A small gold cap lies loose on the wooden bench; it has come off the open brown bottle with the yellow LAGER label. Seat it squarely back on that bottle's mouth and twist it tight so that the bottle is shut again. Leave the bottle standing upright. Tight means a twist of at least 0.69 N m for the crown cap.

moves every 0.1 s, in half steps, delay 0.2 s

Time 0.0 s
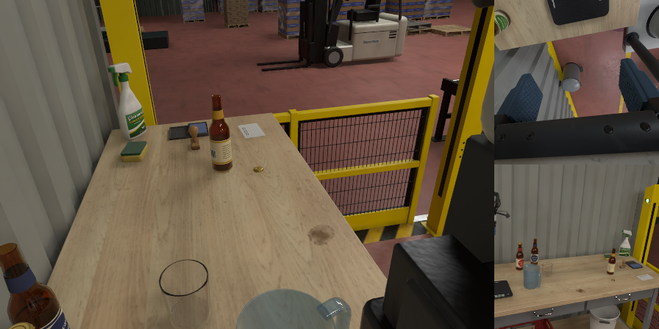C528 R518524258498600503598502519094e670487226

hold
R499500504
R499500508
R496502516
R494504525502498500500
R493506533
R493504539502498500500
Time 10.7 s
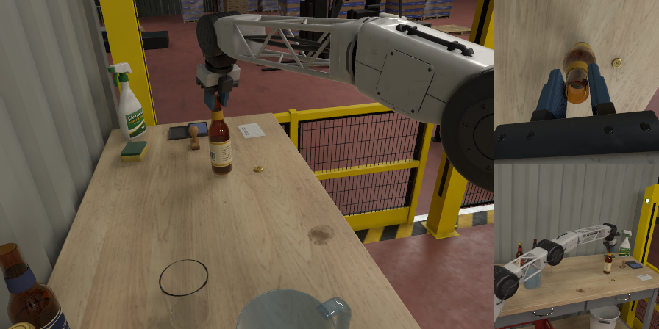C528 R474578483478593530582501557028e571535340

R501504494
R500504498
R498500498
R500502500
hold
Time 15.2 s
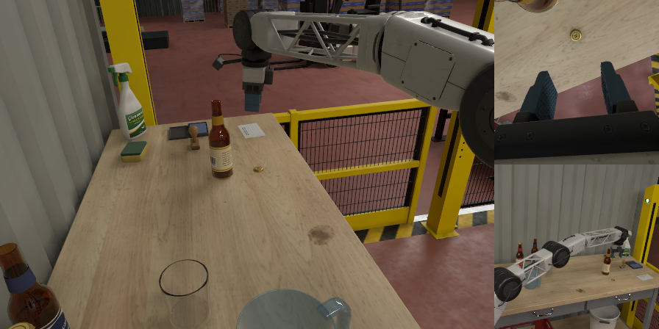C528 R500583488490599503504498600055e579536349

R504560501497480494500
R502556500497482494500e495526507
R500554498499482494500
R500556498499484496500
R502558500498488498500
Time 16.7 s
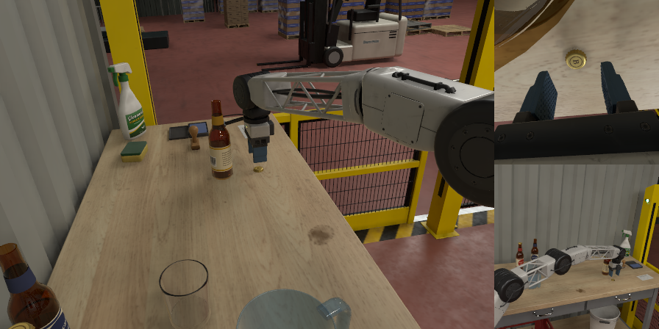C528 R501619488497600497478502597055e577548353

hold
R500502500500500500503
R500504500500500500503
R500508498500500500496e500510498
R498512498
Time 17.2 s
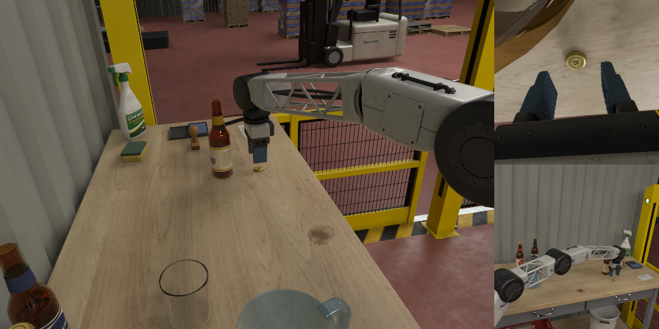C528 R501620488497600498478502597057e577548353

R498512500
R500512500
R502512500500500500496
R500512500
R500512500
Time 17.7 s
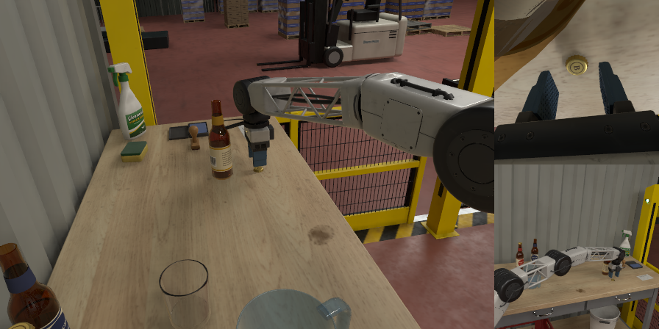C528 R501623488497600498478502597047e577550353

R500512500
R500510500500500500496
R500512498
R500510498
R500510500
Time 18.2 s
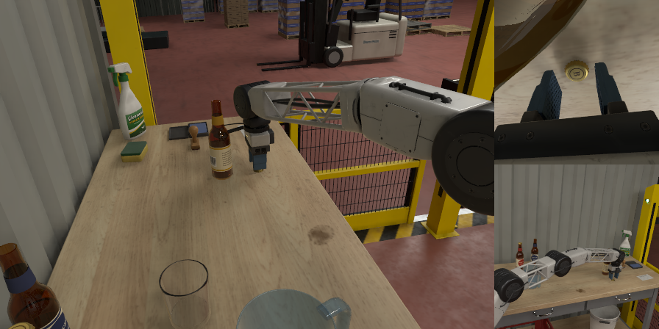C528 R501626488497600498478502597043e576551353

R500508500
R500510500
R500508500500500500503
R500508500
R500506500
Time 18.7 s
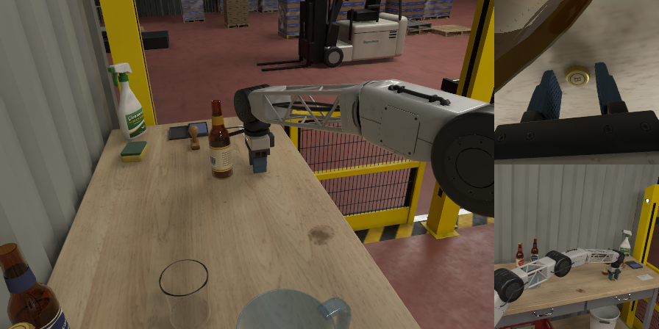C528 R501629488497600497478502597043e576552353

R500506500
R500504500500500500496
R500502500
R500502500
R500502500500500500506
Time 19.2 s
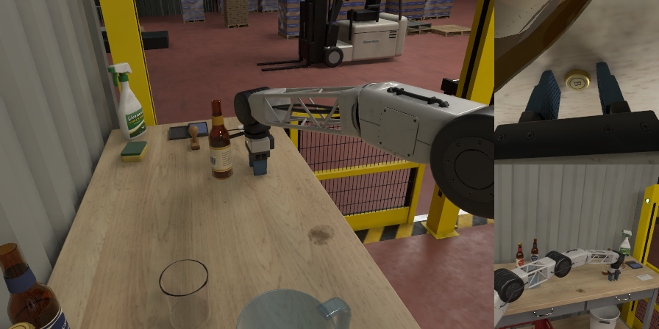C528 R501630488497600497478502597046e576552353

hold
hold
hold
hold
R500500500500500500496
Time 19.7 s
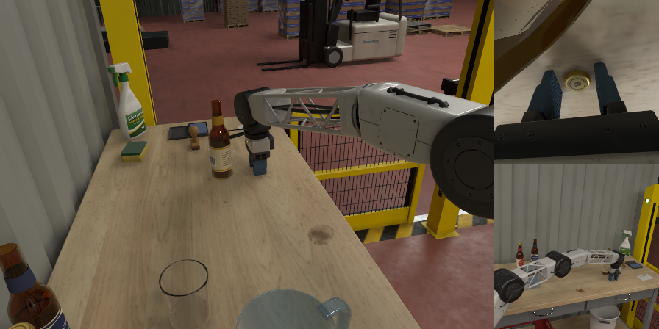C528 R501630488497600498478502598042e576552353

R502500500
R502500502500500500462
hold
R500500500
hold
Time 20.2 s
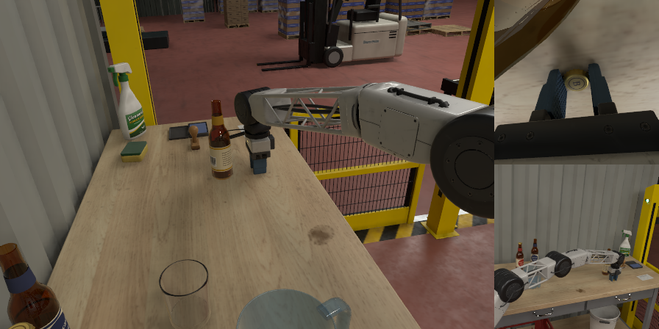C528 R501630488498600498478502598030e576552353

hold
hold
R500494500
R500488500
R498480502
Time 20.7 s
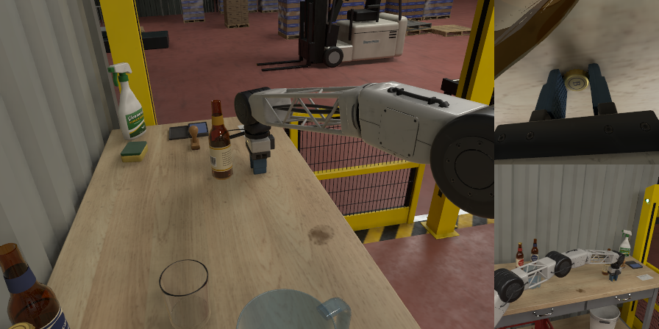C528 R501629488498600498478502598030e576552353

R498472502
R500462500
R502452498
R500444500
R500434500
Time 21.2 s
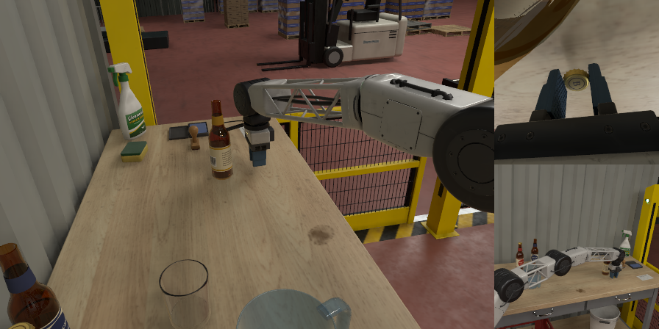C528 R501621488497600498478502598030e577549352

R500428500
R502424500
R500426500e501486496
R496420499
R492420497
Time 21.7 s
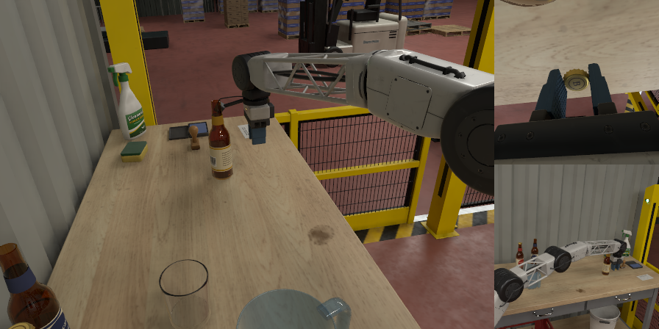C528 R501601488497600498478502598030e577543351

R492418497
R490424499
R488430498
R480436495
R475440494
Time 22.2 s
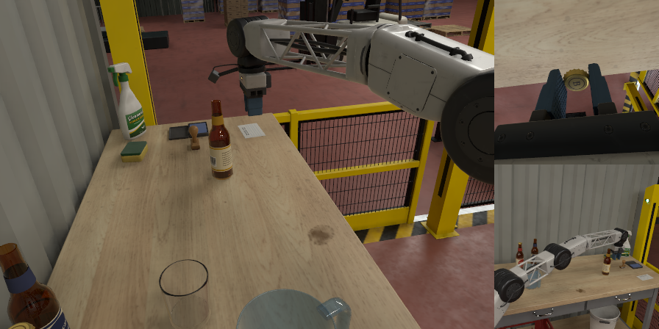C528 R498579487497600498478502598030e576539352

R469452492e479516507
R465462491
R459476488
R457484488
R459490490
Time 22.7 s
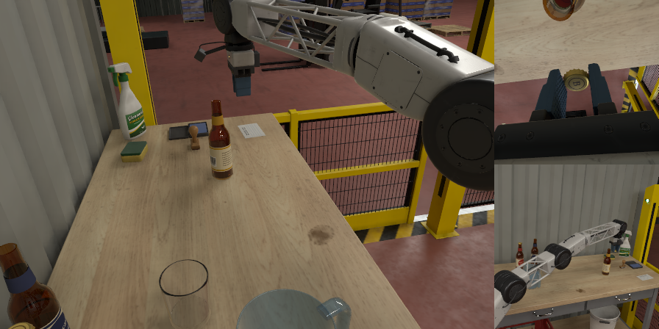C528 R489568485498600498478502598030e570543353

R461496493e475512505
R461498491e478500501
R461502491
R469504494
R476508497
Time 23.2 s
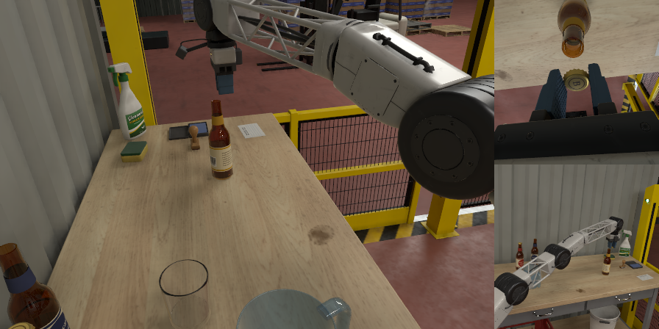C528 R479567483498600498478502598030e564546354

R484506498
R488512498
R492510499
R494508497
hold
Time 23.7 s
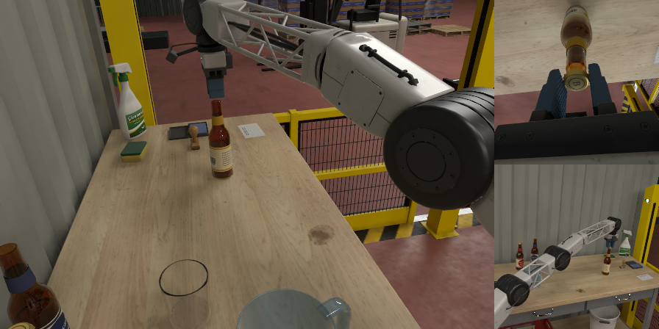C528 R475570482498600498478502598030e561549355

hold
hold
R500502500
R500504500
R502506500
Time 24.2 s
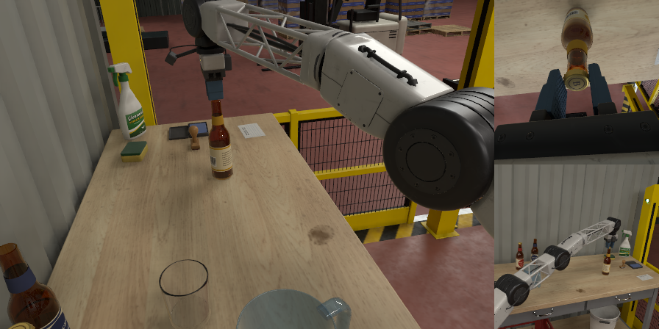C528 R475571482498600498478502598030e561549355

R502506500
R502506500
R500506500
R500506500
R500506500
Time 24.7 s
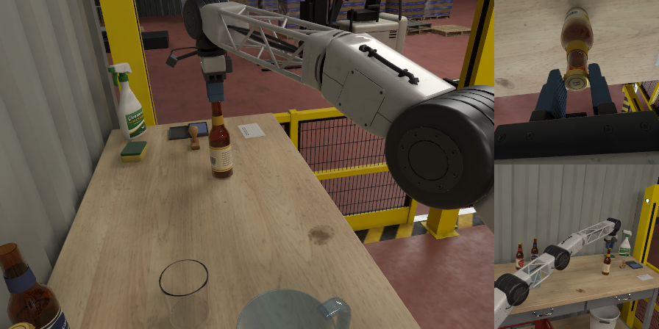C528 R475572482497600498478502598030e561548354

R500506500
hold
R498504500
hold
R500504500
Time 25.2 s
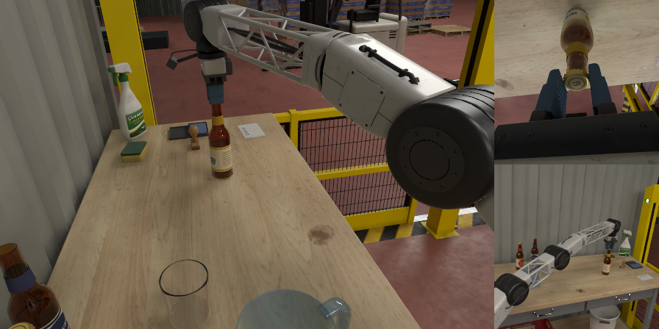C528 R475573482497600498478502598030e561548354

hold
R500504500
hold
R500504500
hold
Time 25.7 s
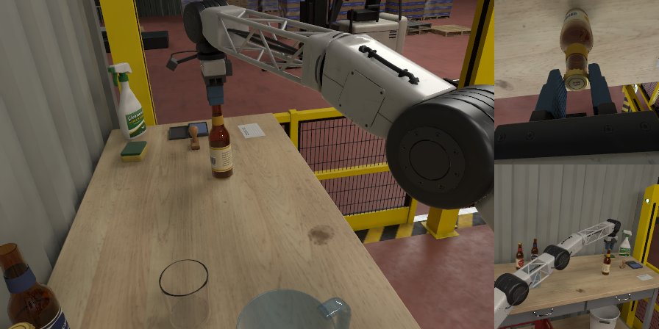C528 R475574482498600498478502598030e561548354

R500506500
R500508500
hold
R500500500
hold
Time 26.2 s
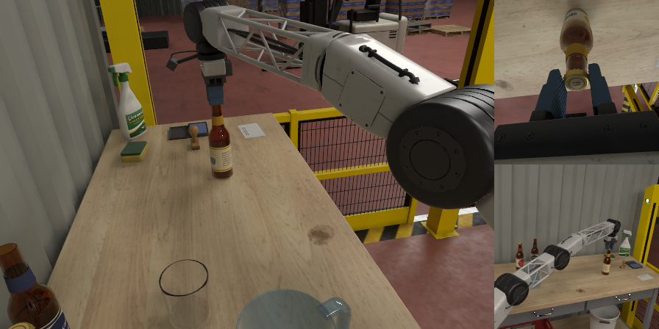C528 R475574482498600498478502598030e561548354

hold
hold
hold
hold
R500502502
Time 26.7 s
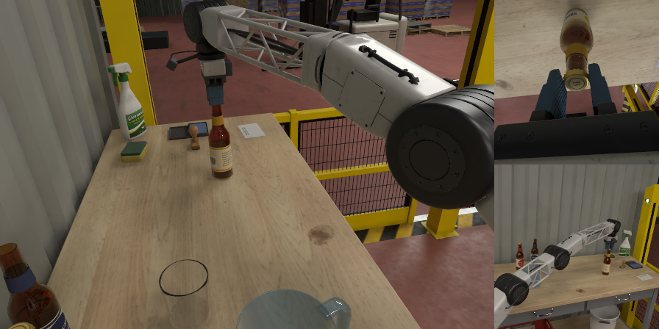C528 R475574482498600498478502598030e561548354

R500508502
R500514500
R500520500
R500524502
R500526502
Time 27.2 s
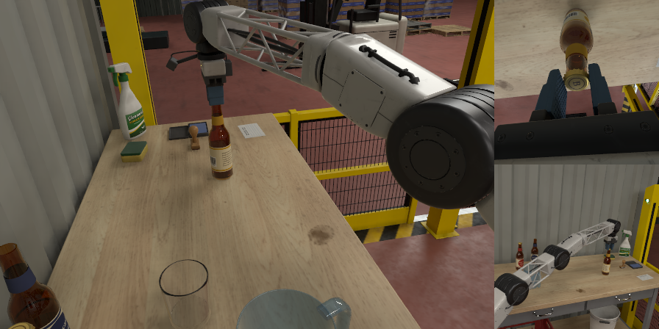C528 R475574482497600498478501597030e561548354

R500528502
R500528502500506500500
R500528502498512500500
R500530502498516500500
R500530502500522500500
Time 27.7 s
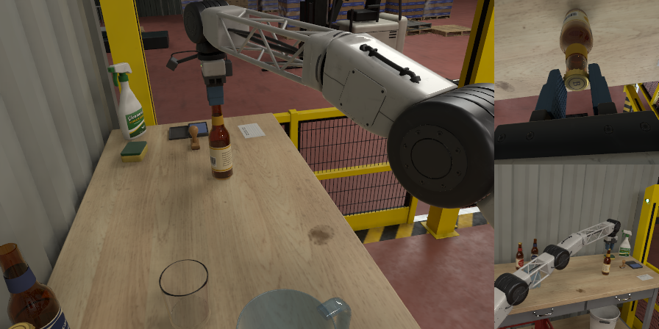C528 R475574482497600498482501598030e561548354

R500528502500526498500
R500528502498530498500
R500530502498532500500
R502530502498534500500
R502528502498536500500
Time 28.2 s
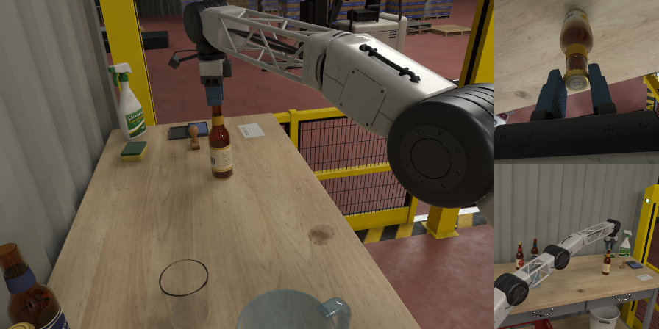C528 R475574481496600499506501600030e561547354

R500530502498536498500
R500530502500536498500
R500530502500536500500
R502528502498536500500
R502528502498536498500
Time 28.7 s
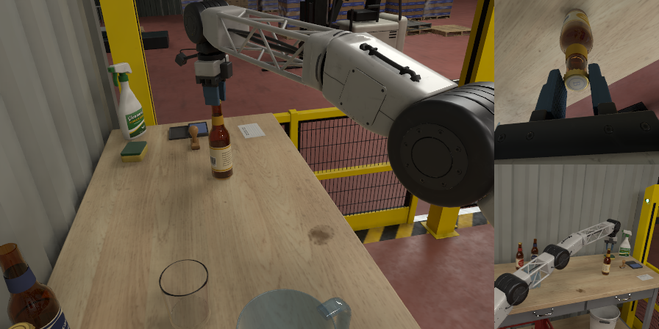C528 R475574481496600500541502591030e562547353

R500530502498536498500
R500530502498536500500
R501528504498536500500
R501528504500534498500
R502528502500534498500
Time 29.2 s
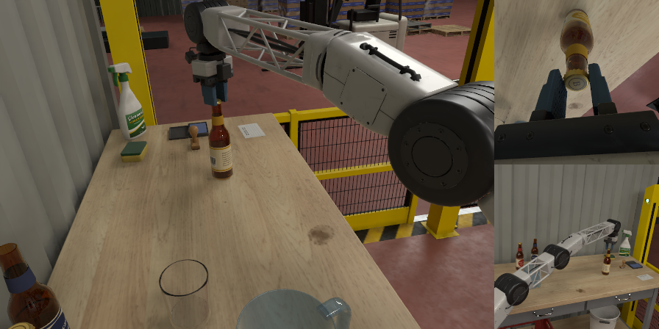C528 R475574481496600501568502573030e562547354

R500528502498536500500
R502530502498536500500
R502530502498536498500
R501528504498536498500
R500528502498532500500
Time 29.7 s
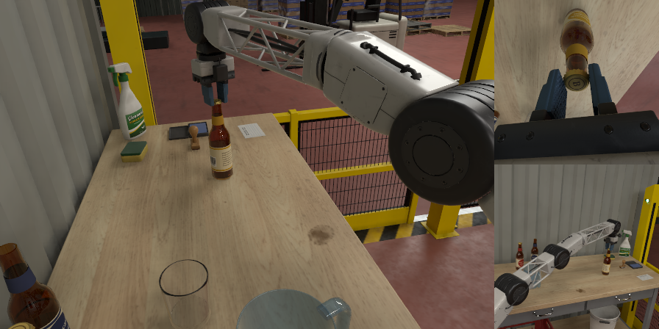C528 R475574481496600502586502551030e562546354

R500528502500524500500
R500500500500498500500
hold
R500500500
hold
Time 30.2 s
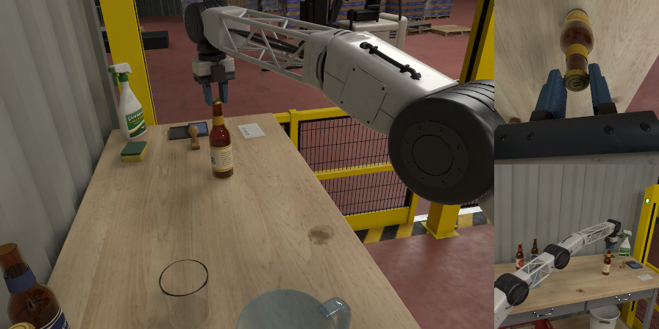C528 R475574481497600502591502542029e562546354

hold
hold
R500504500
R500510500
R500516500
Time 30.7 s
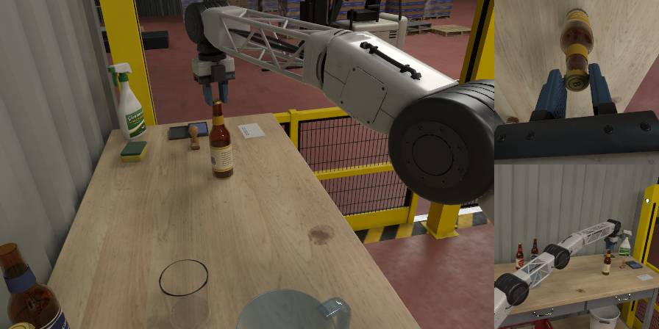C528 R475574481496600502591502542029e562546354

R500522500
R500528500
R500534500
R500540500
R500546500
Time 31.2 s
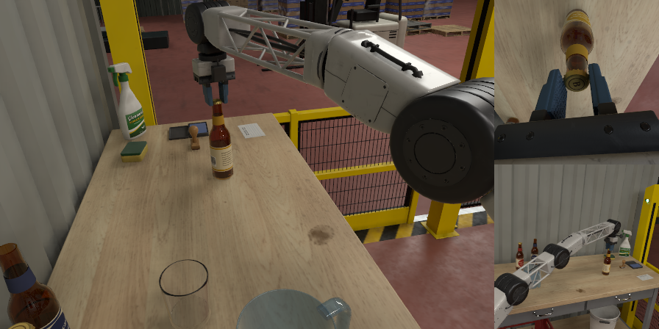C528 R475574481496600503591502542030e562546353

R500548500
R498548502
R498550502496504497500
R500552500496508497500
R500552500498510500500
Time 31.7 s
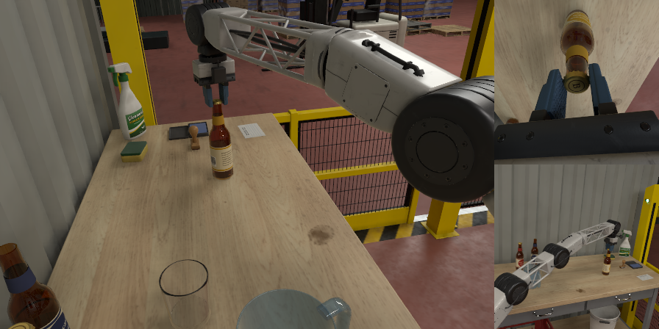C528 R475576481496600503591502541030e562545353

R500552502498510500500
R500552502496510497500
R500554500496512497500
R500554502498512498500
R500554502498512498500
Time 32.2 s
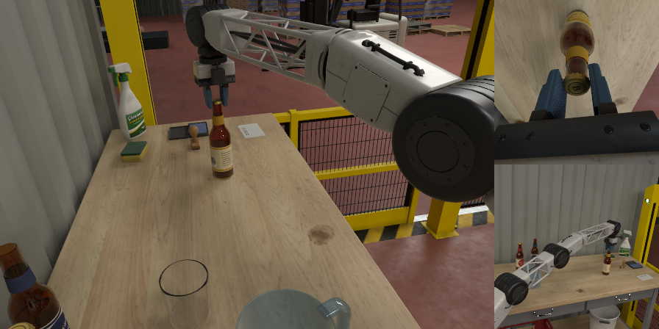C528 R475576480496600503594503533030e562545353

R498554500496512497500
R498556502496512497500
R500556502496512497500
R500556502496512499500
R500556502496512499500
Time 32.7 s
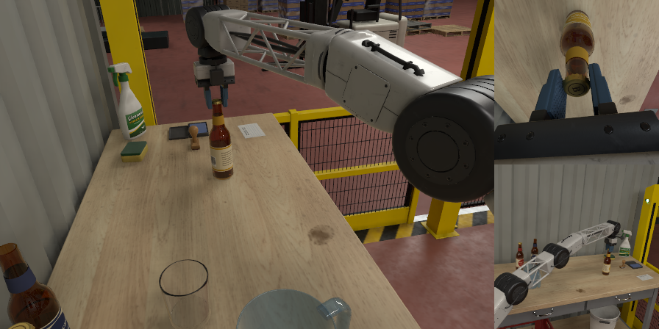C528 R475577480496600504597503526030e562545353

hold
R500556502498506498500
R500558502498508498500
hold
R500556502496506497500
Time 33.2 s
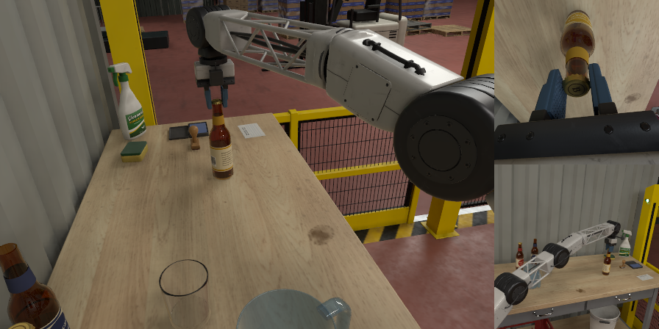C528 R475577480496600504598503521030e563544352

R500556502496506497500
R500558502496506497500
R500558502496506497500
R500558502496508497500
hold
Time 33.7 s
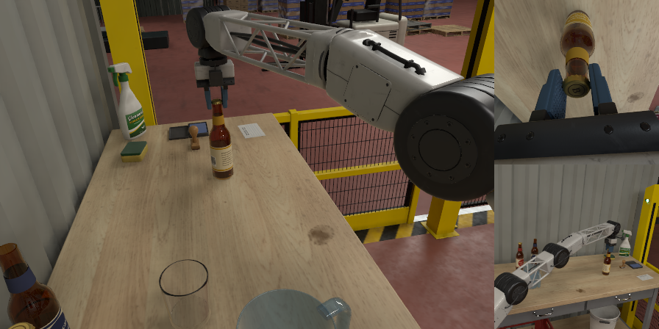C528 R475577480496600504598503519030e563544353

R500558502496506497500
R500558502496508497500
hold
R500558502496508497500
hold
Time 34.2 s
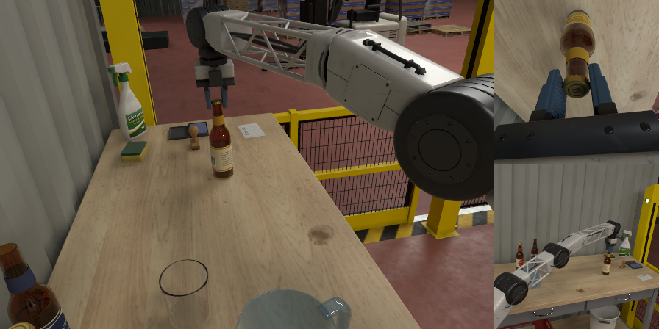C528 R475577480496600504599504516030e563544353

hold
R500558502497508495500
hold
R500556502498506498500
R500558502498506500500
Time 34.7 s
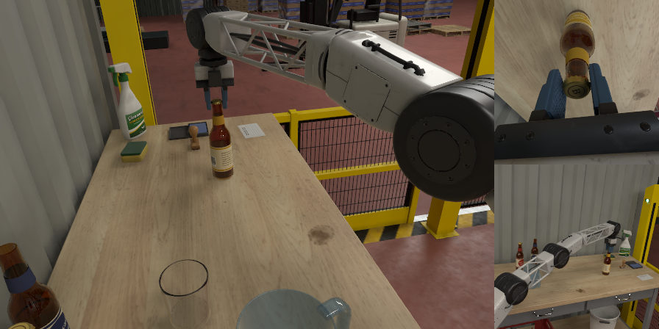C528 R475577480497600504599502513030e562545353

R500558502496506499500
R498558502496506499500
R498558502496508497500
R500558500496510497500
R500558500496512499500
